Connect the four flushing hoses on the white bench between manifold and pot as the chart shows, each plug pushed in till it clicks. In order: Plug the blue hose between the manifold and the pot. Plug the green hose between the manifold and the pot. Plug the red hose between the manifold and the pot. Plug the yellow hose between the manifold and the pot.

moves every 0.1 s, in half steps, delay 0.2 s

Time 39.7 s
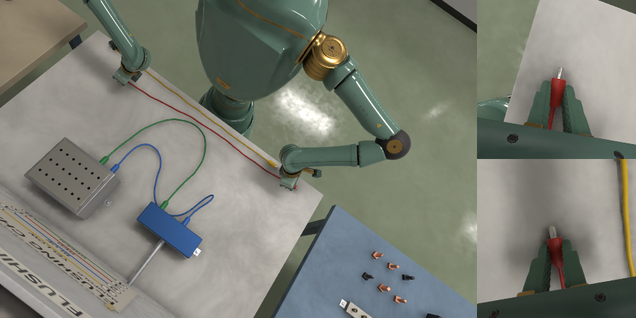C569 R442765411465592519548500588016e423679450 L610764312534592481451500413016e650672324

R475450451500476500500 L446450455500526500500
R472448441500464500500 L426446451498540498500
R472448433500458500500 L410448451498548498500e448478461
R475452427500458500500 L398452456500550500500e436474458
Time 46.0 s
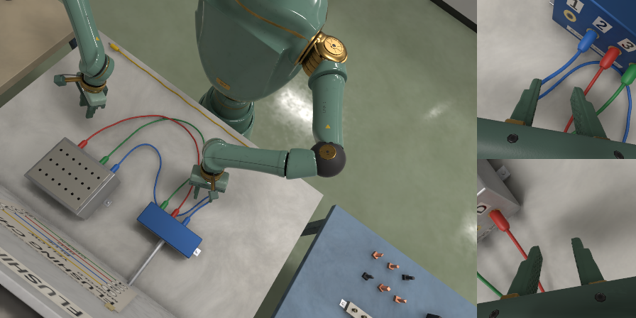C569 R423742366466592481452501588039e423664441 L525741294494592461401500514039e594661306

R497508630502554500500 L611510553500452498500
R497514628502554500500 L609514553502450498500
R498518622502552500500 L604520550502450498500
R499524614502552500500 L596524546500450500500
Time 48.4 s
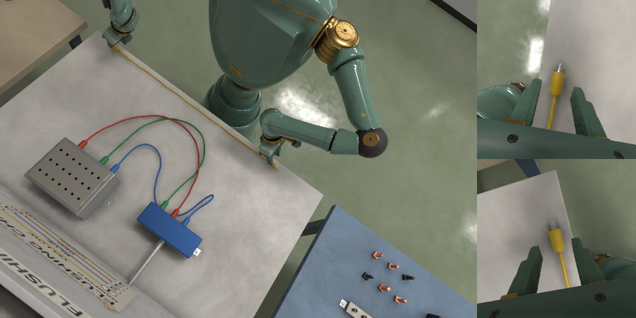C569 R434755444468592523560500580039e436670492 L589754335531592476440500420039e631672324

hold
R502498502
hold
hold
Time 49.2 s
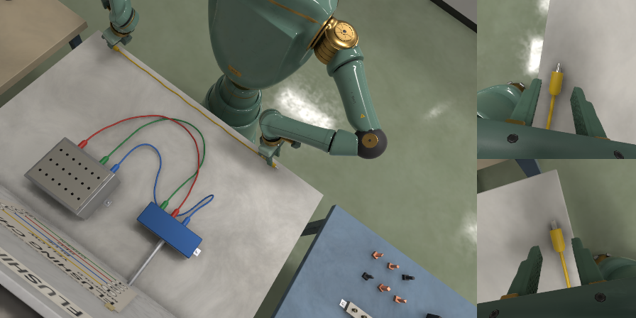C569 R433755443468592524560500580039e437670492 L588754334532592477440500420039e631672324

R493536507500496500500 L506534497500494500500
R491540507498496500500 L506538497500496502500
R491536507 L507534495
R493526505 L506526497
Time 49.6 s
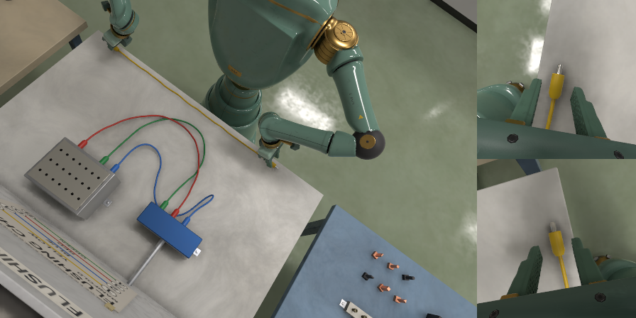C569 R432759444468592523558500581039e436671491 L589759334533592478443501418039e631674324

R498512504 L504512498
R500504502
L500500500
R500498500500500500462 L500500500500500500462
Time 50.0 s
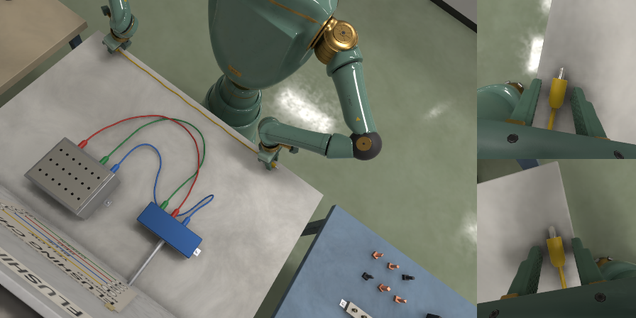C569 R431765445468592522557500582039e436673491 L590764333532592478444500417039e631677324

hold
hold
hold
hold
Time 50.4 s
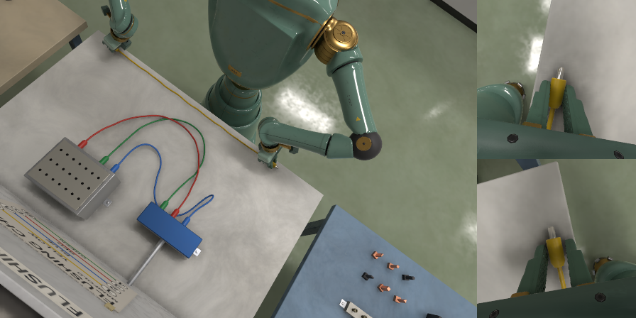C569 R431765445468592522557500582017e436673491 L590764333532592478444500417017e631677324

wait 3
L500498502
hold
hold
L500500500
hold
R498496496 L498496498
R488482477500494500500 L486482481500504500500
R479462452500486500500 L470464461500512500500
R474448421500470500500 L450450439500528500500
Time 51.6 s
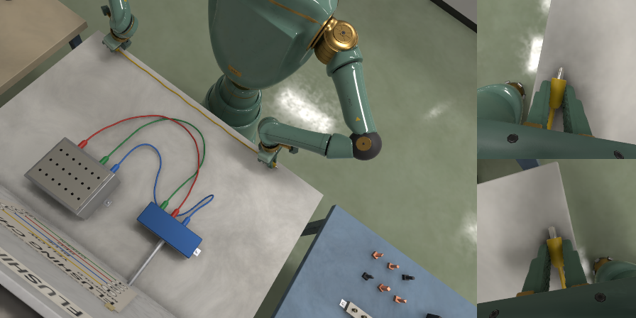C569 R431765445468592522557500582016e436673491 L590764333532592478444500417017e631677324

R472442397500456500500 L437442425498542498500
R480444379500450500500 L428444419498548498500
R490450372500450500500 L422450418498550500500
R501458369500450502500e493480413 L419458420500550500500
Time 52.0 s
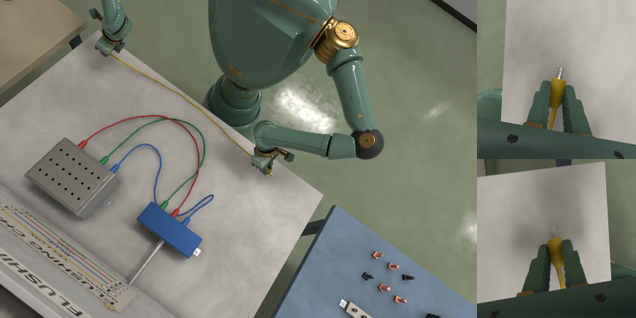C569 R426755430464592516540500592016e434670484 L581755321528592473430500429017e627670323

R505464368498450502500e497478411 L417462424500552500500
R511472368498452500500e503484410 L415470425500552500500
R517478367500452500500e509492408 L415476429498550500500
R521482363500450500500 L414482431498550502500
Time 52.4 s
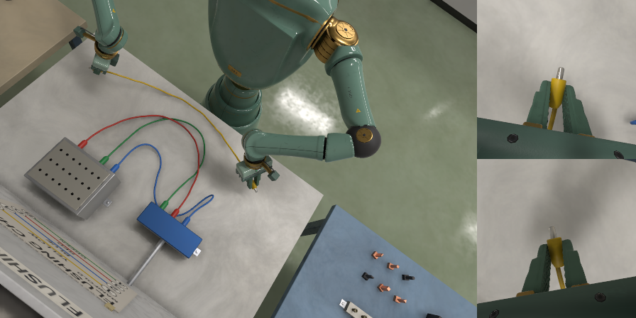C569 R424747403461592502505500600016e433666466 L564746305517592465409501459017e619663321

R523490366498450500500 L420492436500552502500
R525496368498450500500 L423500440500552500500
R527504372498448500500 L425504444500550500500
R526512382498446500500 L430512451500550500500
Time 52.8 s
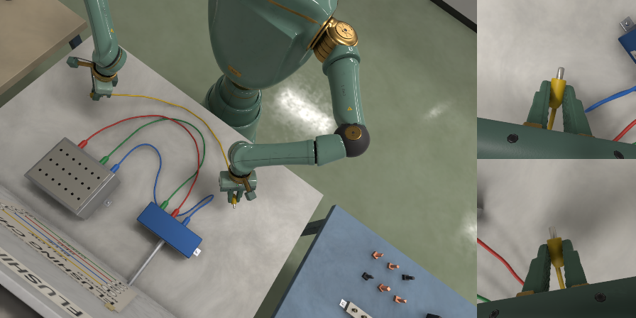C569 R428743374463592489470499595016e436665446 L546742290502592461400500494017e610663321

R523520392498446500500 L438520456500552502500
R517526405498448500500 L448528461498552502500
R514532421498450500500 L455532465498548500500
R505538444498462502500 L466536475500536500500
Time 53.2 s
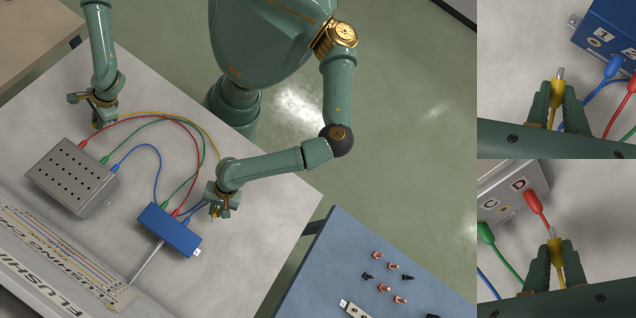C569 R433746349470592476437500577016e443669430 L531744280488592463405500531017e601667321

R499538466498478502500 L476536482500520500500
R497524486 L489524491500508502500
R498508496 L498510498
R498500502500500500500 L504500500500500500500
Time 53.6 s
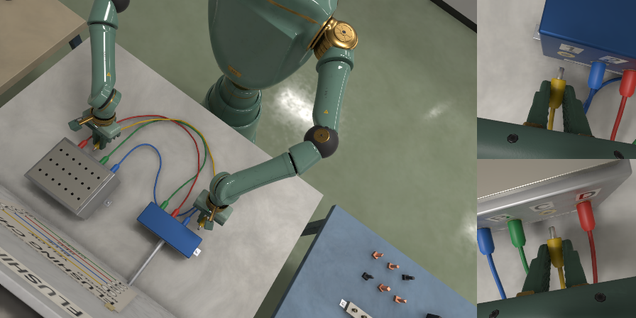C569 R434753336478592468418500557016e449676421 L524751273479592467416500554017e595674323

hold
hold
L500500502
hold
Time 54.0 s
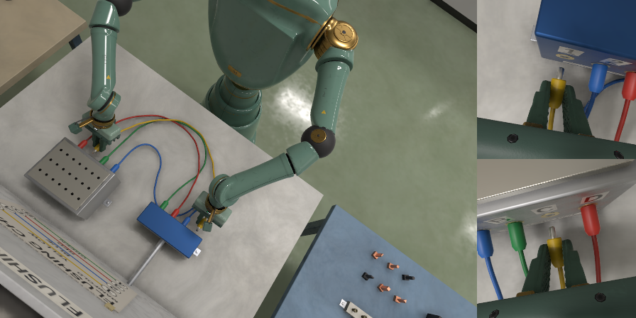C569 R434754335478592468417500556016e450677420 L523752273478592467417500555017e594675323

hold
R500498502
hold
R500498502
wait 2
R495500493 L495498493
R491500487 L489500489
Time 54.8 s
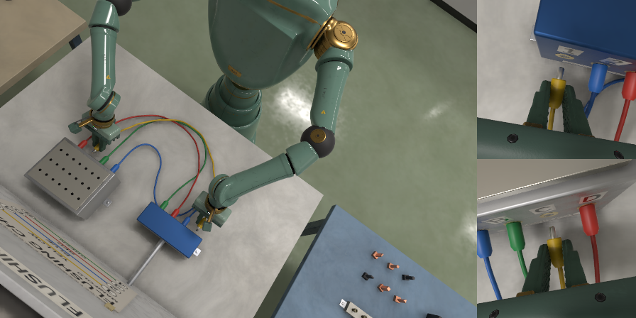C569 R434754335478592468418500557016e450677421 L523753273478592467416500555017e594675323

R491500485 L489500489
R493500489 L491500489
R493498489 L491498487
R493498487 L491498487
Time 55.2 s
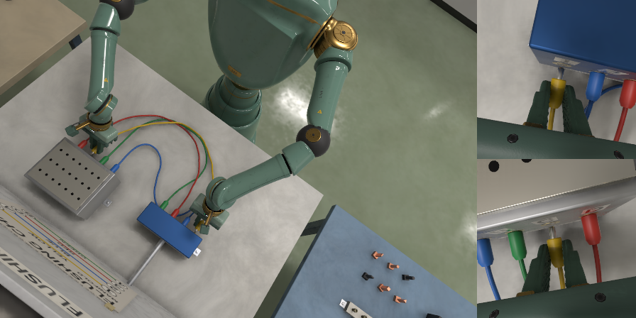C569 R432754333478592468418500557016e451678418 L521753271479592467416500555017e591676324

R489498485 L489496485
R488500481 L486498481
R486500479 L484498478
R486500481 L484498478496502502500
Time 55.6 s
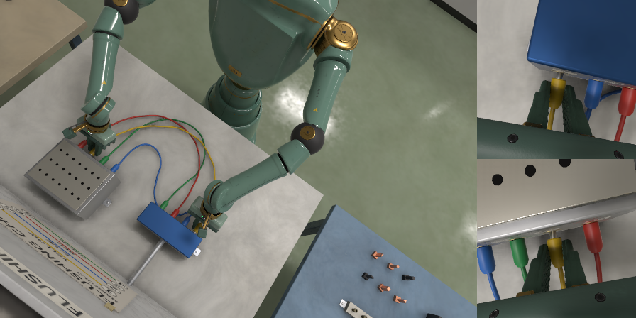C569 R431754331478592469417500556016e454679416 L520753269479592468416500555017e587677325

R486500481
R487500485 L487498485
R498500498 L496498496
R503500506 L501498506
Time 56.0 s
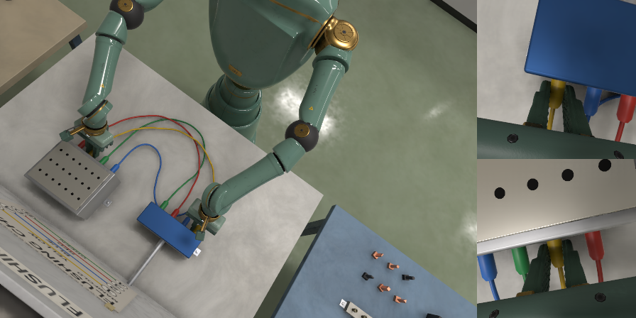C569 R430754329479593469418500557017e458681412 L519753267479593468416500555017e584679327

R505500509 L503498508
hold
hold
R502496504500500500500 L502496504500500500500 B500500500
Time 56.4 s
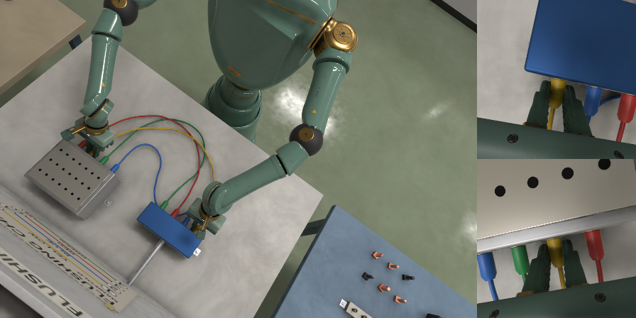C569 R430754329477592468417500556016e454679415 L519753267478592467417500555017e587677325

hold
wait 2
R502498502 L502496502
hold
hold
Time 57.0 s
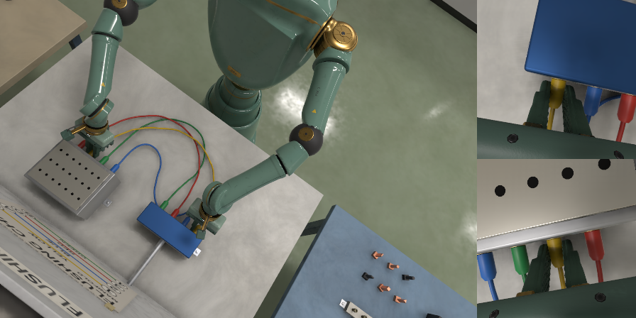C569 R430754330478592467417500556016e454679415 L519753267478592467417500555017e587677325

hold
L502498502
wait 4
R502498502500500500522 L502498502500500500522
hold
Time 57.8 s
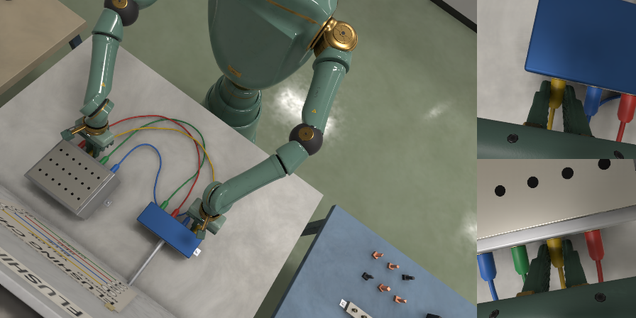C569 R430754329477592467417500556016e455680415 L519753267478592467417500555017e587678325

hold
L500498500
R503488506 L503488506
R510464517500500498500 L510464517502500500500
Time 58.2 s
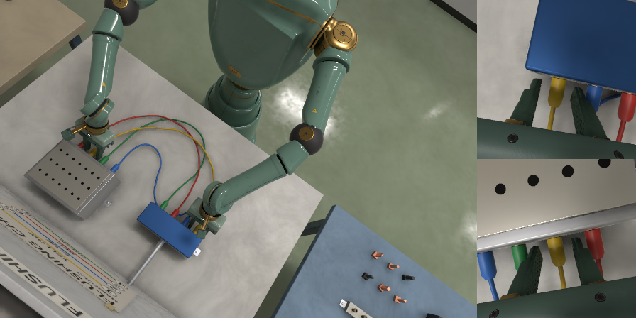C569 R430754330477592467417500556038e455680415 L519753268478592467417500555039e587678325

R519438532 L521438530
R530418543 L530418541
R537410554 L537412552
R540410560 L542412558
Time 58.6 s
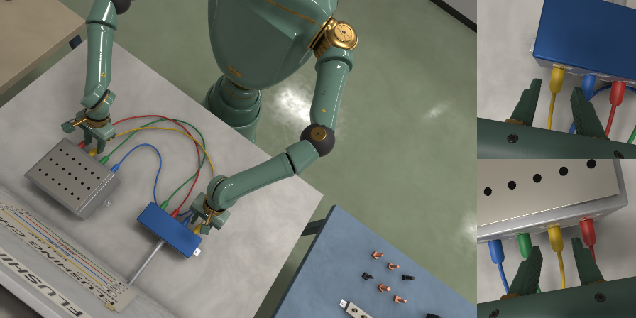C569 R433746334478592467417500556038e450674419 L522744272478592467417500555039e592672323

R538424558 L541424556
R532444547 L534442548
R521464532 L523466532
R510484517502500500500 L513486515
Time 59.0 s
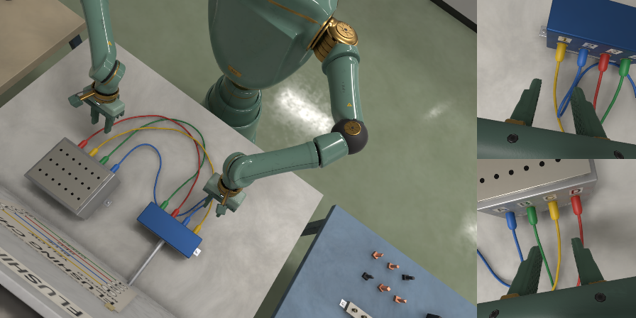C569 R441729345478592467418501557038e442661431 L530727283478592467417500556039e607658321

L504496504
hold
R500498500
hold
